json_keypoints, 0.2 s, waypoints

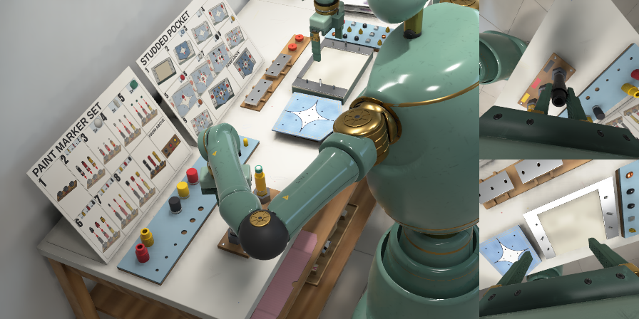R 465 -242 144, 0 0 -100, 0 -100 0, 110. L 355 382 122, 0 -1 -100, 84 54 -1, 28. Base. Camera -441 1212 1379, 48 -54 -69, -81 -58 -11
{"right": {"points": [465.3, -242.2, 263.6, 465.2, -177.5, 143.4, 465.4, -307.5, 143.7]}, "left": {"points": [355.1, 382.5, 241.8, 374.9, 394.6, 121.7, 334.8, 368.8, 121.9]}, "base": [0.0, 0.0, 0.000]}

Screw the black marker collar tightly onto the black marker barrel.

{"right": {"points": [465.7, -241.9, 263.4, 465.6, -177.2, 143.3, 465.8, -307.2, 143.6]}, "left": {"points": [355.2, 383.4, 239.4, 373.4, 393.8, 119.3, 336.3, 371.8, 119.5]}, "base": [0.1, 0.0, 0.000]}
